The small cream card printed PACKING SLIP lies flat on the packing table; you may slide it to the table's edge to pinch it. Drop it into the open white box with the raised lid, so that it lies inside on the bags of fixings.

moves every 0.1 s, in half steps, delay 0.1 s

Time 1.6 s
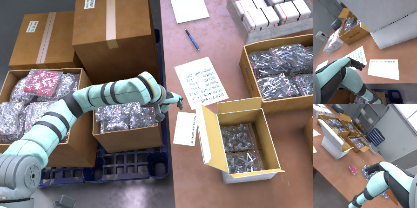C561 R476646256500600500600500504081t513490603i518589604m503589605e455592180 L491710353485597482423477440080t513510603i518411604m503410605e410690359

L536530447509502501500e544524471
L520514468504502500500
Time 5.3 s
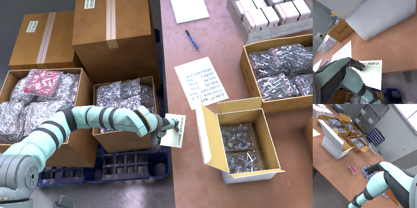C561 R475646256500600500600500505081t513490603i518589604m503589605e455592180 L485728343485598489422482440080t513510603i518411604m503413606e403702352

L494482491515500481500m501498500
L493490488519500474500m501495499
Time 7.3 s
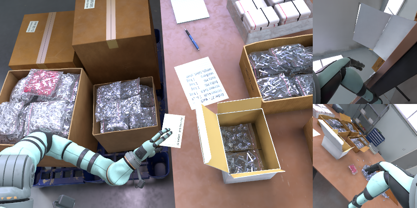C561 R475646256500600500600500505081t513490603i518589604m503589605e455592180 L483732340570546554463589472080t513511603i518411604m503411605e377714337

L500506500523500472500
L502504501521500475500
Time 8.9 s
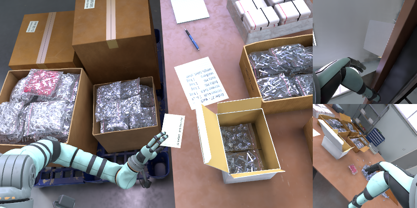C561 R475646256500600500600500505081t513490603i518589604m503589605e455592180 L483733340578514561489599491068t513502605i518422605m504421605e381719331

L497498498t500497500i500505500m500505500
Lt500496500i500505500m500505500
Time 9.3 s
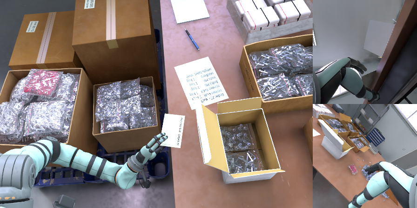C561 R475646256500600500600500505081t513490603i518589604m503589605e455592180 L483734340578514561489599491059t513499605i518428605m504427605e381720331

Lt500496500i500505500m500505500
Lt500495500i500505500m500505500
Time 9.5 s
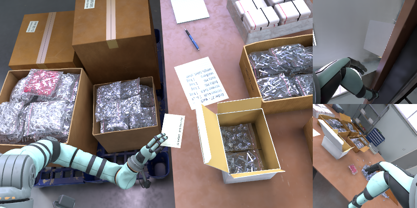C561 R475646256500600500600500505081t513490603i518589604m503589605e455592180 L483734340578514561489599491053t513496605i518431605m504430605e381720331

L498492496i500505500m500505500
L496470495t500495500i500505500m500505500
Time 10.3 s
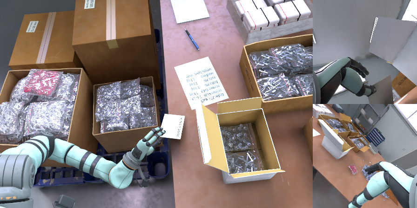C561 R475646256499600500600501504081t513490603i518589604m503589605e455592180 L483712339574520564489598483029t513485605i517444605m504442605e379717334

L509390489485482498500t500495500i500505500m500505500e555524478
L509390489487484499500t500495500i500505500m500505500e572526473
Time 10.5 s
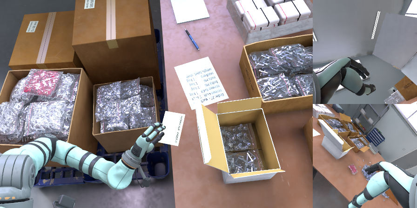C561 R475646256499600500600501504081t513490603i518589604m503589605e455592180 L483700338570524568491597476024t513482605i517447605m504445605e382719332

L508390488487484499500t500494500i500506500m500506500e590524467
L508390488484482499500t499494500i500506500m500506500e610518461
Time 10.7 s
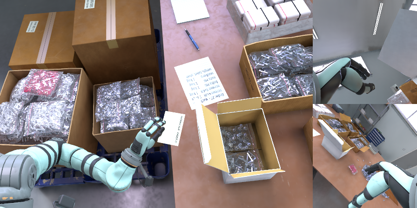C561 R475646256500600500600500505081t513490603i518589604m503589605e455592180 L485688337565527571493595470018t513480605i517450606m504448606e390722330

L508390491484482499500t499494500i500506500m500506500e626508455
L509392489487484499500t500494500i500505500m500506500e638494451
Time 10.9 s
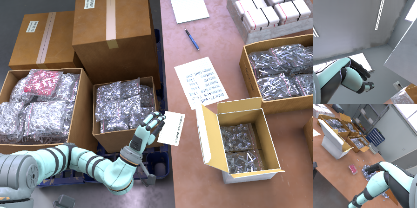C561 R475646256500600500600500504081t513490603i518589604m503589605e455592180 L486676336560532573495593463010t513476605i518453606m504452606e402724325

L508392488487484499500t500494500e648476447
L506394490487484499500t500494499e643456447
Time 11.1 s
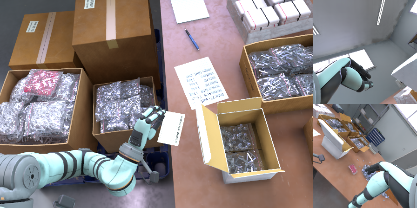C561 R475646256500600500600500504081t513490603i518589604m503589605e455592180 L487665335556536575498591458004t513473605i518456606m504456606e417724320

L506402490488484500500t500494500e627442453
L505426492491488499500t500495500e593446467
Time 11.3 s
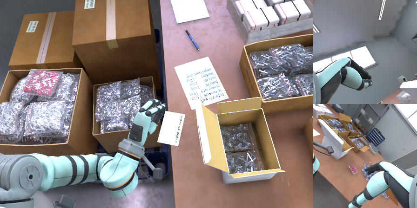C561 R476646256499600500600501504081t513490603i518589604m503589605e455592180 L488653334551541576501588452000t513469605i517459605m504458606e434719314

L502450494494492498500t500495500
L499472497t501496498i500502499m500501499
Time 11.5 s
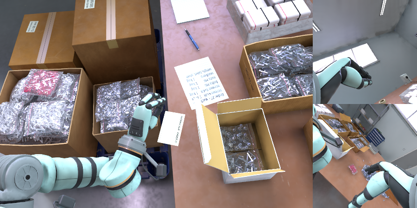C561 R476646256500600500600500504081t513490603i518589604m503589605e455591180 L488645333547544576503586449000t512467605i517458605m504458606e445713309

Lt501495498i500503499m500502499
Lt501492497i500505498m500503498
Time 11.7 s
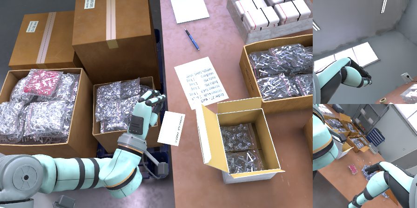C561 R475646256500600500600500504081t513490603i518589604m503589605e455592180 L489642333546545577504585448000t512466605i518458605m504458606e448710308

Lt502485494i499508496m500504497
L497500498t502486495i499507497m500503498
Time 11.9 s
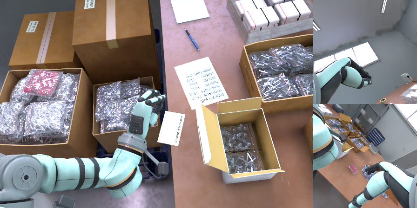C561 R475646256500600500600500504081t513490603i518589604m503589605e455592180 L489642333546545577504585448000t512466605i518460605m504459605e448710308

L493518500503504499500t501500500i500494502m499490503
L489542502507508500500t501526503i503468504m499467505
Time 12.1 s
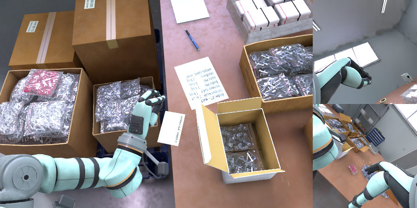C561 R475646256500600500600500504081t513490603i518589604m503589605e455592180 L489642333546544577504585448000t511465604i518461604m504460604e448710308

L484566506512512500500t500541500i503455501m499458502e399554542
L483584508514516500500t501540498i499464499m501463498e367554555
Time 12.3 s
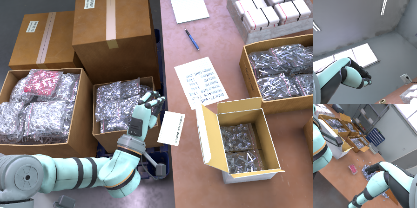C561 R476646256499600500600501505081t513490603i518589604m503589605e455592180 L488647334549542576503587450008t512471606i518452607m503448608e442715310

L480594509516516501500i498476495e351542559
L480596509516516501500i498489497e348524555
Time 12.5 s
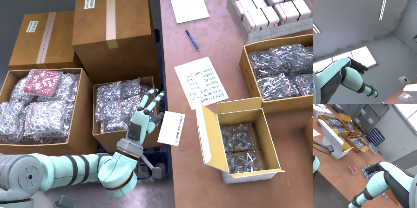C561 R475646256499600500600501504081t513490603i518589604m503589605e455591180 L486657335553538576500589455066t512500606i520422607m503420608e427721317

L480596506516518501500m500497499e354506549
L476596504514516500500e366490542
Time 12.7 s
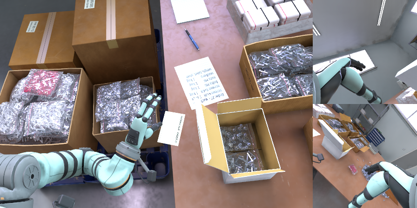C561 R475646256500600500600501505081t513490603i518589604m503589605e455591180 L484668336558533575497592461080t513509604i518413605m504412606e410724323

L476596501514516500500e383480534
L475594498514516500500e400474526
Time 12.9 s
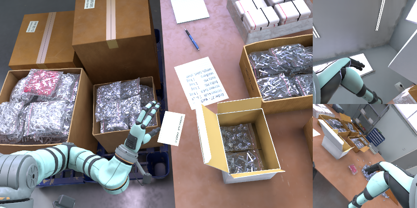C561 R475646256499600500600501505081t513490603i518589604m503589605e455592180 L482679336562529573495594467080t513510603i518411604m503411606e394723328

L472594496513514501500e418474517
L469592492513514501500e433476512
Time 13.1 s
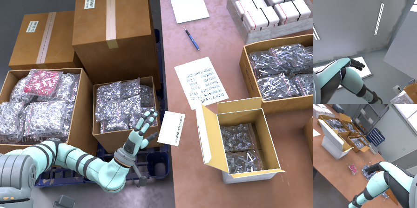C561 R475646256499600500600501505081t513490603i518589604m503589605e455592180 L479689336567524570493596473080t513510603i518411604m503411605e383720331

L469590492513514501500e450480508
L471590493512512500500e465486503
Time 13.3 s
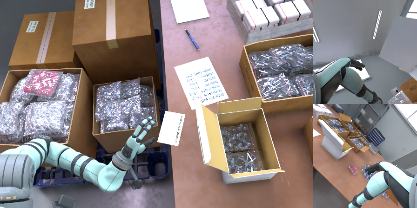C561 R475646256499600500600501505081t513490603i518589604m503589605e455592180 L476700335571521567491597479080t513510603i518411604m503411605e375717332

L480586494510512499500
L491582499509510501500
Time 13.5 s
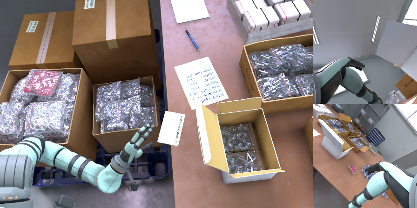C561 R475646256499600500600501505081t513490603i518589604m503589605e455592180 L473710335574518565490598484080t513510603i518411604m503411605e370715333

L501576506506506502500
L509568508504504500500
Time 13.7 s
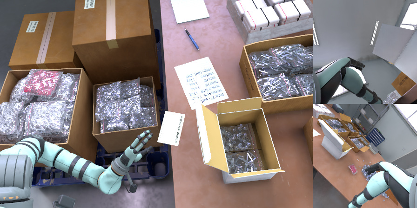C561 R475646256500600500600500505081t513490603i518589604m503589605e455592180 L472720335577515562490599489080t513510603i518411604m503411605e370715332

L509552508502504501500
L507534504502502501500
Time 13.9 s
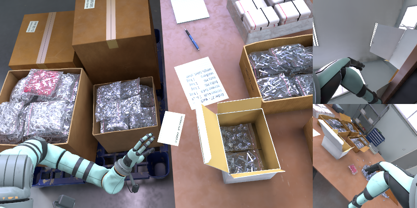C561 R475646256500600500600500505081t513490603i518589604m503589605e455592180 L473728336578514561490599491080t513510603i518411604m503411605e372717330

L502516501
hold
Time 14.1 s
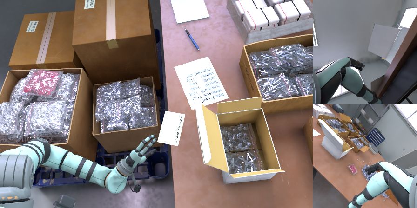C561 R475646256499600500600501505081t513490603i518589604m503589605e455592180 L474733336578513561490599492080t513510603i518411604m503411605e373718329

hold
L521496518t500493501i500503501m500502500
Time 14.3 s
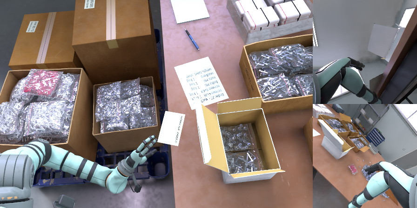C561 R475646256500600500600500505081t513490603i518589604m503589605e455592180 L474733337578513561489599492080t513510603i518411604m503411605e373719329

L541496536t500491501i500505501m500505500
L537498531t500492501
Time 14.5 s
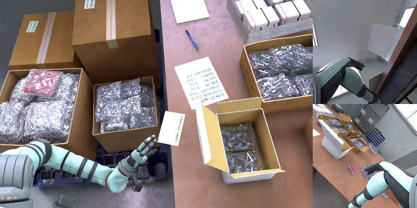C561 R475646256500600500600500504081t513490603i518589604m503589605e455592180 L476733338578513561489599492080t513509604i518412604m503411605e375719330

L525496521t500494500i500505500m500505500
L511494509t500495500i500505500m500505500
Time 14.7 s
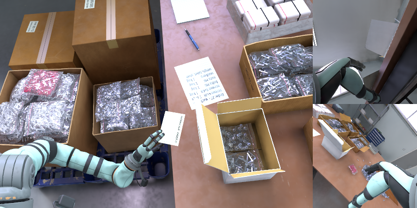C561 R476646256499600500600501505081t513490603i518589604m503589605e455592180 L481734342578513561489599492074t513502604i518416605m503415605e379719331

Lt500495500i500505500m500505500
Lt500494500i500505500m500505500
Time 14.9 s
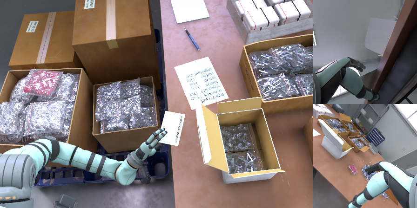C561 R476646256499600500600501505081t513490603i518589604m503589605e455592180 L482733344578514561489599492068t513499604i518419605m503418605e380719332

Lt500494500i500505500m500505500
Lt500494500i500505500m500505500
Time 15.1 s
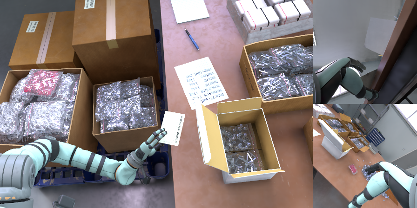C561 R475646256500600500600500505081t513490603i518589604m503589605e455592180 L482733344578514561489599492062t513496604i518422605m503421605e380719332

Lt500495500i500505500m500505500
Lt500496500i500505500m500505500
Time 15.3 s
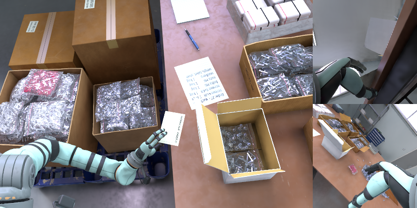C561 R475646256500600500600500505081t513490603i518589604m503589605e455592180 L482733344578514561489599492055t513492604i518425605m503424605e380719332

Lt500496500i500505500m500505500
Lt500496500i500505500m500505500
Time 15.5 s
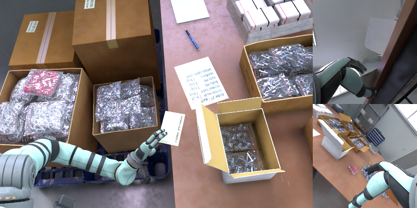C561 R475646256499600500600501504081t513490603i518589604m503589605e455592180 L482733344578514561489599492049t513490604i518428605m504427605e380719332

Li500505500m500505500
Lt500497500i500505500m500505500
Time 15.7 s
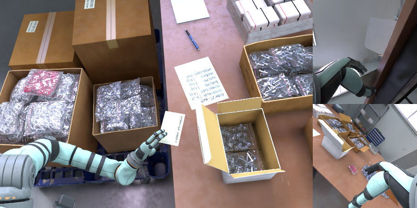C561 R475646256500600500600500505081t513490603i518589604m503589605e455592180 L482733344578514561489599492044t513488604i517432605m504430605e380719332

Lt500497500i500505500m500505500
Lt500496500i500505500m500505500
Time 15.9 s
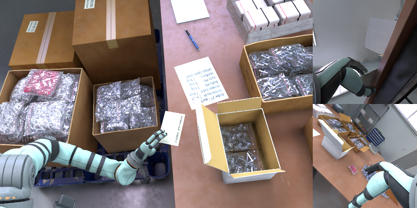C561 R475646256500600500600500505081t513490603i518589604m503589605e455592180 L482733344578514561489599492039t513486604i517435605m504433605e380719332

Li500505500m500505500
Lt500496500i500505500m500505500
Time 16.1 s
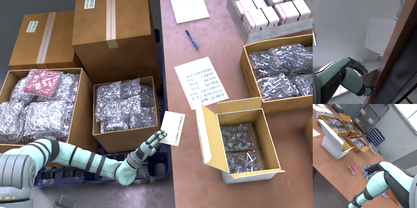C561 R475646256500600500600501504081t513490603i518589604m503589605e455592180 L482733344578514561489599492034t513484604i517438605m504436605e380719332

Lt500496500i500505500m500505500
Lt500496500i500505500m500505500
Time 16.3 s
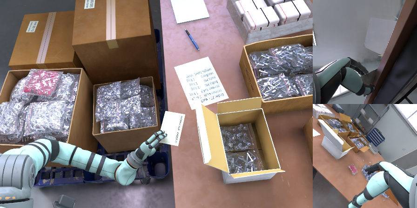C561 R475646256500600500600500505081t513490603i518589604m503589605e455592180 L482733344578514561489599492029t513482604i517441605m504439605e380719332

Lt500496500i500505500m500505500
Lt500496500i500505500m500505500
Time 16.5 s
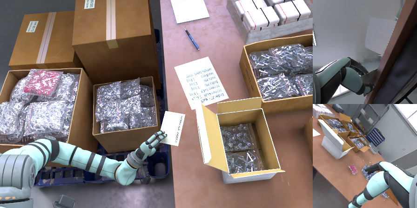C561 R475646256500600500600501505081t513490603i518589604m503589605e455592180 L482733344578514561489599492024t513480605i517444605m504442605e380719332

Lt500496500i500505500m500506500
Lt500496500i500506500m500506500
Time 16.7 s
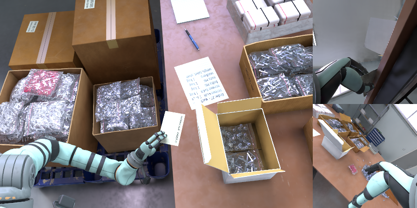C561 R475646256500600500600501505081t513490603i518589604m503589605e455592180 L482733344578514561489599492018t513477605i517447605m504445606e380719332

Lt500495500i500506500m500506500
Lt499495500i500506500m500506500
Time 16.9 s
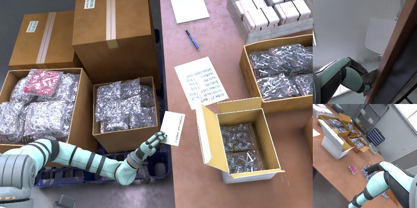C561 R475646256500600500600500505081t513490603i518589604m503589605e455592180 L482733344578514561489599492013t513475605i517450606m504449606e380719332

Lt499495500i500506500m500506500
Lt500495500m500506500
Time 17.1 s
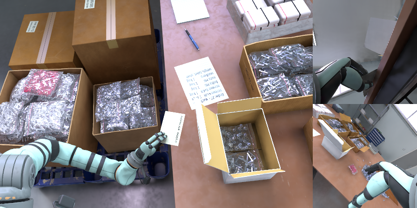C561 R475646256500600500600500505081t513490603i518589604m503589605e455592180 L482733344578514561489599492006t513472605i517454606m504453606e380719332

Lt500495500i500503499
Lt500494499
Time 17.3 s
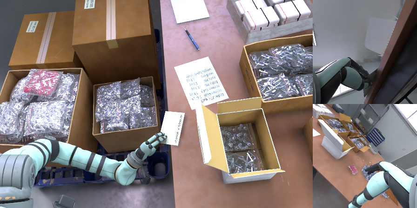C561 R475646256500600500600500505081t513490603i518589604m503589605e455592180 L482733344578514561489599492001t513470605i518456606m504456606e380719332

Lt500496499i500505499m500502499
Lt501492496i499508497m500504497
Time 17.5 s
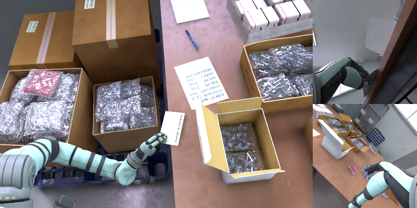C561 R475646256500600500600500505081t513490603i518589604m503589605e455592180 L482733344578514561489599492000t513468605i518457606m504458606e380719332

L499480497498500499500t502487495i499511496m500505497
L496454495497498501500e492488516
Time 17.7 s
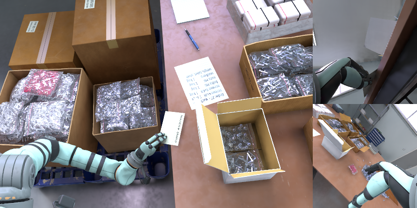C561 R475646256500600500600500505081t513490603i518589604m503589605e455592180 L482733344578514561489599492000t513468605i518457605m503458606e380719332

L495428492494494501500
L499406490490492501500
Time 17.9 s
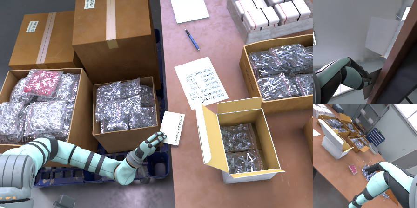C561 R475646256499600500600501505081t513490603i518589604m503589605e455592180 L482729343578515561489599490000t513467604i518459605m503459605e379718333

L500394488488488500500t501487495
L504390486488484500500e515508495
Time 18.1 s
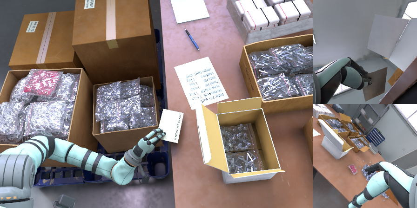C561 R475646256499600500600501504081t513490603i518589604m503589605e455592180 L482719343576518563489598486000t513467604i518459605m503458605e377716335

L508390484487482499500e534516488
L508390484486482500500e549524479
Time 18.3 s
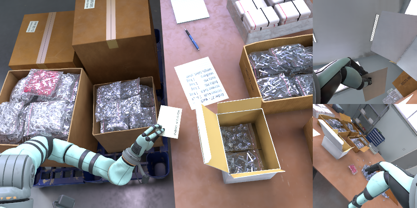C561 R475646256500600500600500504081t513490603i518589604m503589605e455592180 L482707341572521566489597480000t512467604i518460605m503458605e378717334

L508390484486482500500e568528472
L508390484487482499500e587528468
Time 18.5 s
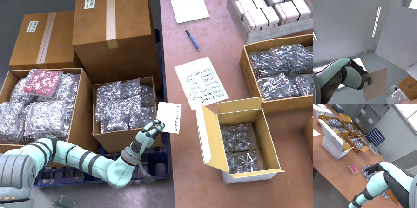C561 R475646256499600500600501504081t513490603i518589604m503589605e455592180 L483696340567526570491596474000t512467604i518460605m503458605e383720332

L507390485487482499500e606522461
L507390485486482500500e625514454
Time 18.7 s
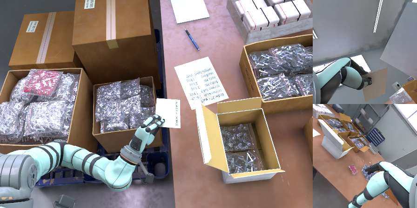C561 R475646256500600500600501504081t513490603i518589604m503589605e455592180 L484684338562530573493594468000t512467604i518460605m503458605e393723328

L508390484486482500500e642498448
L508392484487482499500e650480447
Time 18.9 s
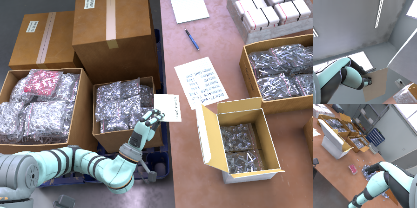C561 R475646256500600500600500504081t513490603i518589604m503589605e455592180 L485672337557534575495592461000t512467604i518460605m503458605e407724323

L507394485487484499500e649460446
L507398485486484500500e638444448
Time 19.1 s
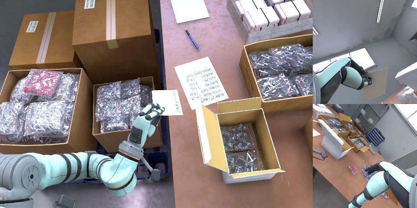C561 R475646256500600500600500504081t513490603i518589604m503589605e455592180 L486661336552539576498590456000t512467604i518460605m503458605e424722317

L505416489488486500500e607442459
L501442491494490498500
